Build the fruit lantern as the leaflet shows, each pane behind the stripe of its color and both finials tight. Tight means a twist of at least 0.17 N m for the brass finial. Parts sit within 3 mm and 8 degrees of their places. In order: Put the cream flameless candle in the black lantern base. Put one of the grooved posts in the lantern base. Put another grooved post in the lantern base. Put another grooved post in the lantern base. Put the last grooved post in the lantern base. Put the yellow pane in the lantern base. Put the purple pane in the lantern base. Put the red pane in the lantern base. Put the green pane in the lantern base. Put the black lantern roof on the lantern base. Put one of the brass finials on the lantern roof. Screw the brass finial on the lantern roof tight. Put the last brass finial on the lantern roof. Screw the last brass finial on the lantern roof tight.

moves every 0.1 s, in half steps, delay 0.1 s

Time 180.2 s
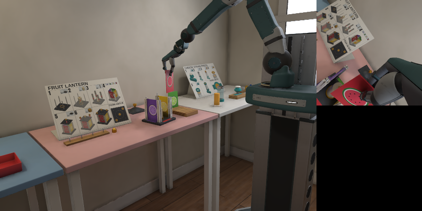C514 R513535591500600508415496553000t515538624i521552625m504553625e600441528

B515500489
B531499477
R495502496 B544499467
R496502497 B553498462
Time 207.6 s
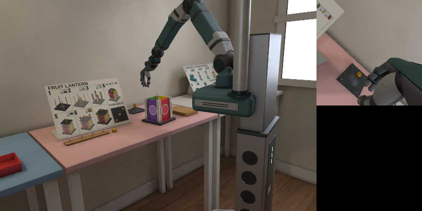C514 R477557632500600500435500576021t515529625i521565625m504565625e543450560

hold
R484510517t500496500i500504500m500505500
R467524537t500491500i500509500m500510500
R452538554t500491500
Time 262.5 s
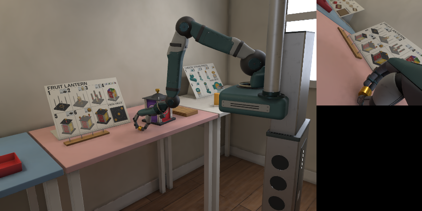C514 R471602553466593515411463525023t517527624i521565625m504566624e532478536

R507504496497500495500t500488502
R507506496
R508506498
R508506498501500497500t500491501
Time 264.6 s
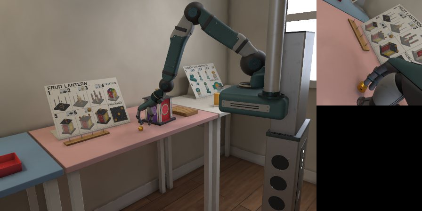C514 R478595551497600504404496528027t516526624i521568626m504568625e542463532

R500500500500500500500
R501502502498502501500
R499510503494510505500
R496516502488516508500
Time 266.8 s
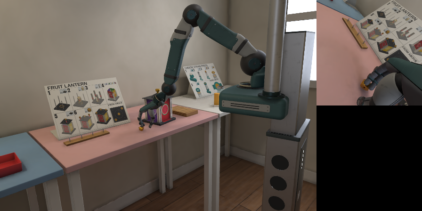C514 R479598550493600499407493536028t516526624i521569626m504568625e540466533

R510508497
R509506500
R508506498
R508506498
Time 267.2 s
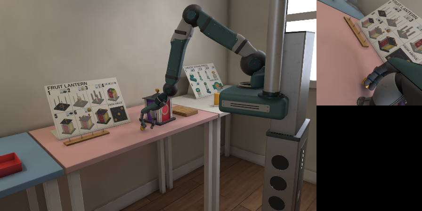C514 R482600549493600499407494536027t516526624i521567625m504568625e540466533

R507506496i500501501
R505504497i500501501
R507502496
R510500497
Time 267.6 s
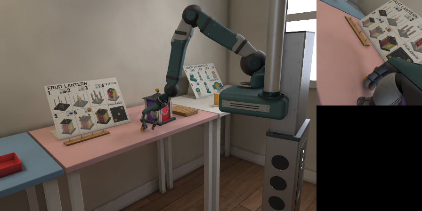C514 R483600549494600499407494536027t516526624i521568626m504568625e540466534

R512496496i500500499
R512490496
R510484497
R508480498
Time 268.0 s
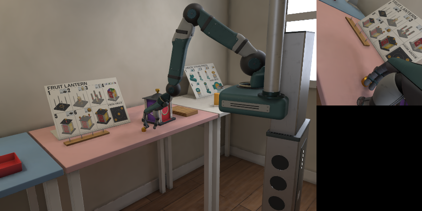C514 R485599548493600499407494536027t516526624i521568625m504568625e541465533

R502474499
R498474501
R498484501
hold
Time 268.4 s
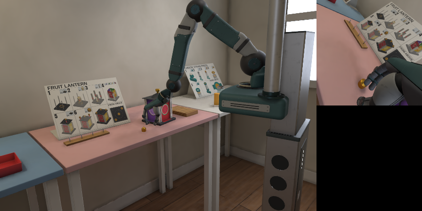C514 R486594548494600499407494536027t516526624i521569625m504568625e545460532

R498498501
hold
R494500501t499493500i500506500m500507500
R469500509502496495500
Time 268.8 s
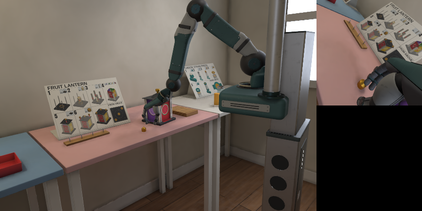C514 R485594548494600499407494536028t516526624i521569625m504568625e545460532

R442504519502494490500m500505500
R446528517502494490500
R467550510502496495500
R487544505
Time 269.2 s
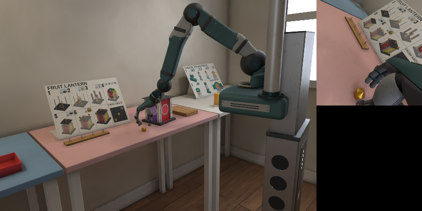C514 R476598551500600500405500533040t515519624i521574625m504574625e541464533

R496524502
R502510499
R502506499
R500504500
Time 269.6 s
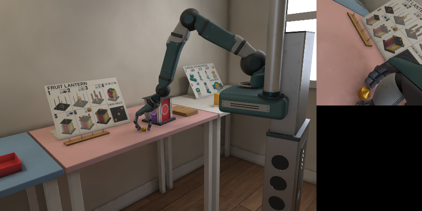C514 R475603551500600500405500532040t515519624i521574625m504574625e537470534

hold
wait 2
Rt500505500i500496500m500495500
hold
Ri500496500m500495500
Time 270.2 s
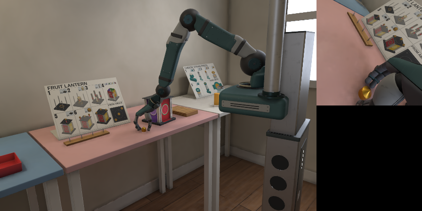C514 R475603551500600500405500532036t515521624i521572625m504572625e537470534

Rt500503500i500496500m500495500
Rt500503500i500496500m500495500
Ri500496500m500495500
Rt500503500i500496500m500495500
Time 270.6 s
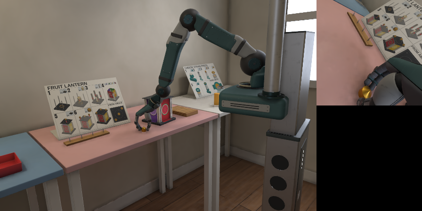C514 R475603551500600500405500532026t515525624i521567625m504566625e537470534

Rt500503500i500496500m500495500
Rt500503500i500496500m500495500
Rt500504500i500496500m500499499
Rt500499500i500495500m500500499
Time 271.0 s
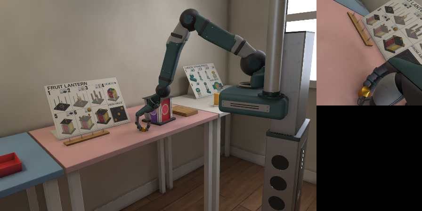C514 R475603551500600500405500532020t515527624i521563625m504561626e537470534

Rt500501500i500499500m500498499
Rt501505499i500498499m500496499
Ri500499499
Rt501506499i500498499
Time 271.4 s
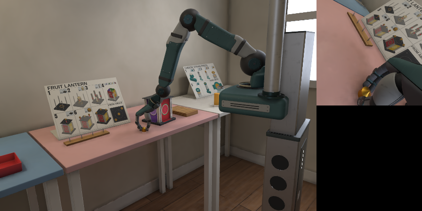C514 R475603551500600500405500532019t515527624i521562625m504560625e537470534

Rt500506499
R500498500
R500494500
R500490500
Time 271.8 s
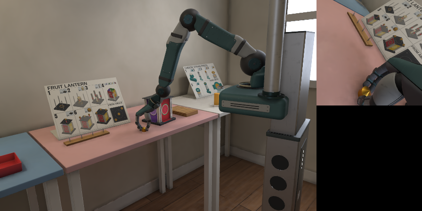C514 R475603551500600500405500532018t515528624i521562625m504561625e537470534

R500472500
R502444499
R502420499
R500406500i499497499
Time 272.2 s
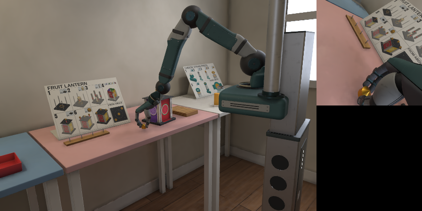C514 R475597551499600500405499532018t516528624i521562625m504561625e541465533

R498402501t500507498i499496499
R500400500
R500400500i500496499
R500400500t499507498
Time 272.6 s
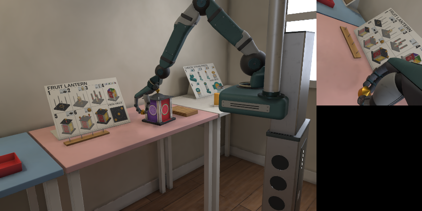C514 R475573551499600500405499532017t516529624i521562625m504561625e556450528

R498402496499498498500
R494402488499496498500
R484422465500492500500
R476458436500484500500
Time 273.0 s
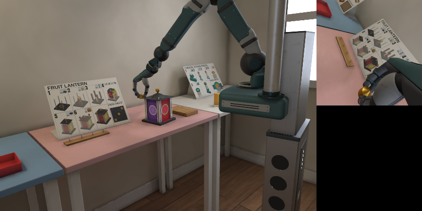C514 R474553549500600500405500530017t515529624i521562625m504561625e567443523

R468486413500480500500
R468498404500478500500
R471502400500478500500
R474502398500478500500
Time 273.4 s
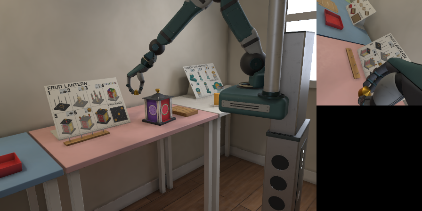C514 R469550534500600501402500518017t515529624i521562625m504561625e566443519

R481502397500478500500
R484502396500478500500
R488500394500478500500
R492502394500478500500
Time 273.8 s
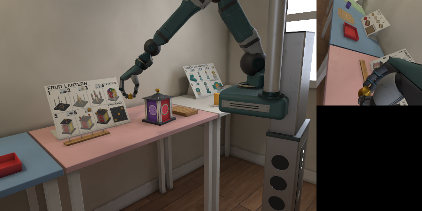C514 R464550511500600501400500500017t515529624i521562625m504561625e563444512

R496502405498482501500
R500502426498486501500
R500502453500490500500
R501500477
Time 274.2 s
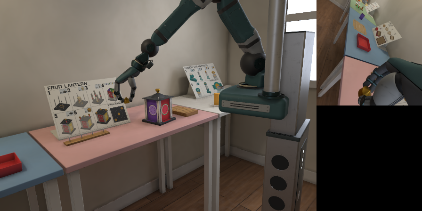C514 R463550495500600502401500488017t515529624i521562625m504561625e561445508

hold
hold
hold
B500500497
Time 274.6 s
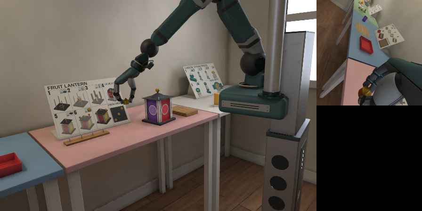C514 R463550492500600502401500486017t515529624i521562625m504561625e561445507

B501500489
B503500477
R499500503 B505500466
B506500455
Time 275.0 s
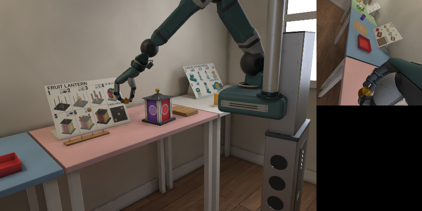C514 R463550497500600502401500489017t515529624i521562625m504561625e561445509

R499500503 B507500445
B508500437
B509499430
R501498502 B509499425
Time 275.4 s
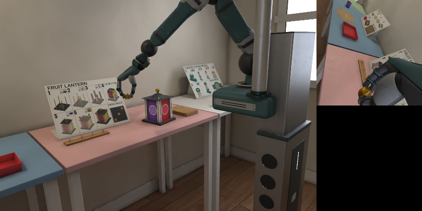C514 R461551523500600502400500505017t515529624i521562625m504561625e560445520

B509499423
B510499422
B510499422
B510499424
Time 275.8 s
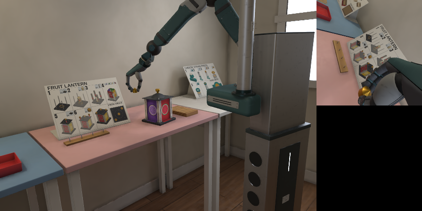C514 R467550561501600502404500528017t515529624i521562625m504561625e563445534

B509499429
B508499435
Rt501507498 B507499443
B506499452
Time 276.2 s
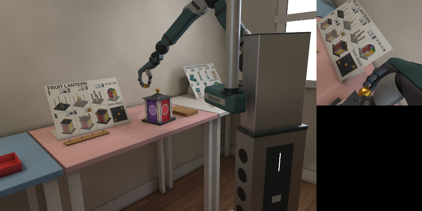C514 R480550594501600501412500548017t515529624i521562625m504561625e568445547

R500500500 B504500463
B503500474
B502500486
R499498498
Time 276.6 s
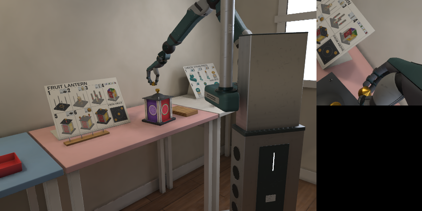C514 R490551610501600501418500557017t515529624i521562625m504561625e572445554

hold
hold
hold
hold
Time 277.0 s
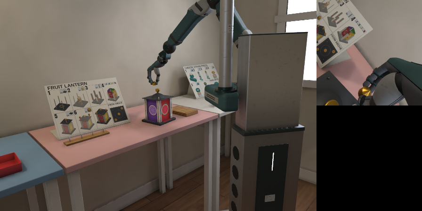C514 R490550611501600501419500558017t515529624i521562625m504561625e572445554

R514514509504500503500
R524530517507502505500
R521546514506502503500
R508552507
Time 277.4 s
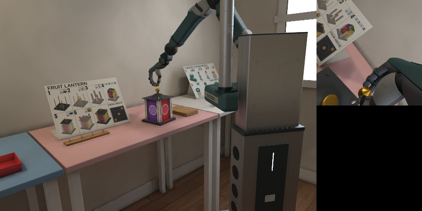C514 R493553613499600504419497558017t515529624i521562625m504561625e572445555

R501540502
R500520500
R502508499
R502504499
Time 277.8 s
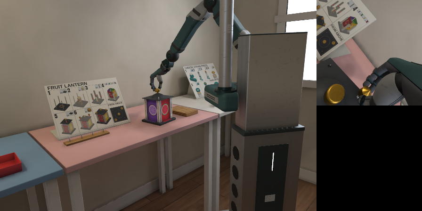C514 R494562614499600505419496559017t515529624i521562625m504561625e569448558

hold
hold
hold
R500502500
R500504500
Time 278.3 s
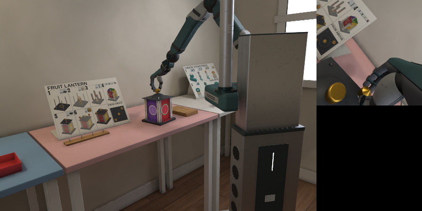C514 R494562613499600505419496559017t515529624i521562625m504561625e569448559

R500506500
R500508500
hold
hold
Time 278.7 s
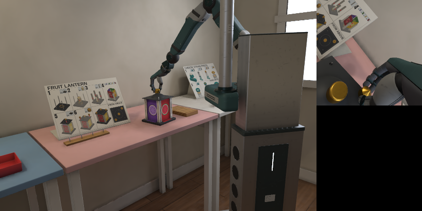C514 R494564613499600505419496559017t515529624i521562625m504561625e568449559

R500498500501500502500
hold
R502500499t500506499i499495498
hold
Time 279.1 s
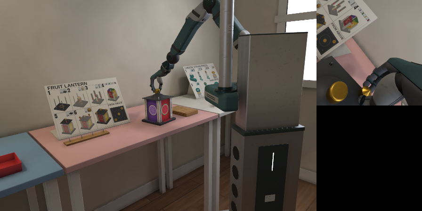C514 R494564613498600505419495559017t515529624i521562625m504561625e568449559

R500506500
R501510502
R501508502
R500502500
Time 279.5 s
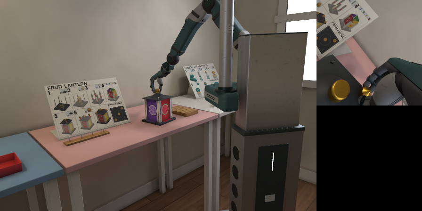C514 R494565614498600505419495559017t515529624i521561625m504561625e567450560

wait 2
Rt500504500i500498500m500499500
Rt500501500i500501500m500500501
Rt500498500i500502500m500502500
Rt500496500i500504500m500504500
Rt500492500i500508500m500509499
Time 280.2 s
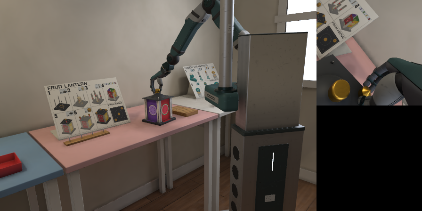C514 R494565613498600505419495559020t515527624i521563625m504562626e567450560

Rt500494500m500510499
Rt500498500m500506500
hold
R498498501501494493500
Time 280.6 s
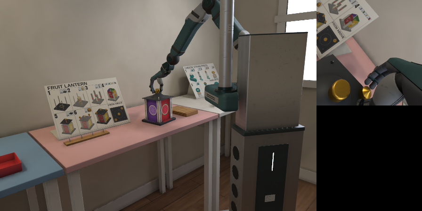C514 R494565613498600505419495559034t515522624i521571625m503572625e567450560

R497494499502482483500m501500500
R495492498505468470500
R492490497506452459500
R491492496505440453500
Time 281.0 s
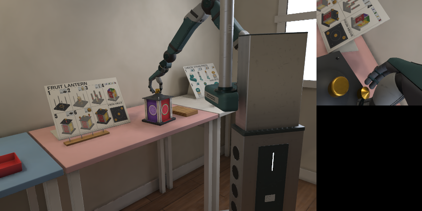C514 R493564614513599509410508544034t515522624i521571625m504572626e566450560

R493494495502436452500
R495496494499434455500
R495496496496432457500
R497498495492430459500
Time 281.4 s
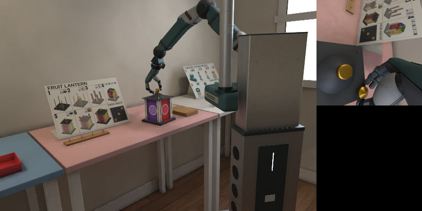C514 R493562613540588525410543493034t515522624i521571625m504572626e559457563

R499502494490430463500
R500504496488438468500
R501504497488452477500
R501502497493470486500
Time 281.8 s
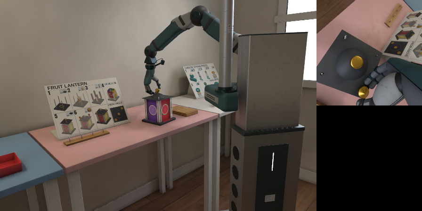C514 R493563613545581537432559455034t515522624i521571625m504572626e553463565

hold
R500500500499498498500
hold
hold
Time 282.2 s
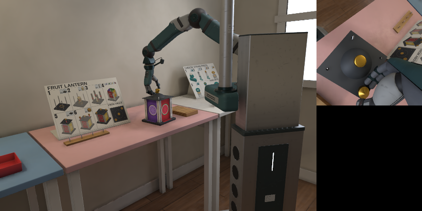C514 R493563613546580539439560448034t515522624i521571625m504572626e551465566

R502502499t500505500i500496501m500494500
R502504499
R500502500500502500500t500505500i500495500m500494500
R498500501500510500500t500505500i500493500m500494500
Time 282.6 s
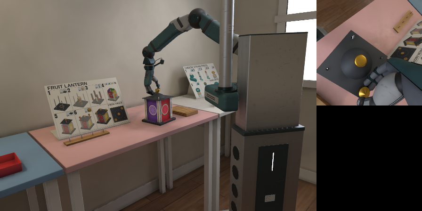C514 R493563613546580539439560448026t515526624i521568626m504566626e551465566

R496500505500544500500t500504500i500493500m500494500
R494500510500582500500t500504500i500494500m500499500
R495500516500602500500t500504500i500498499
R498500519500608500500t500505500m500500499
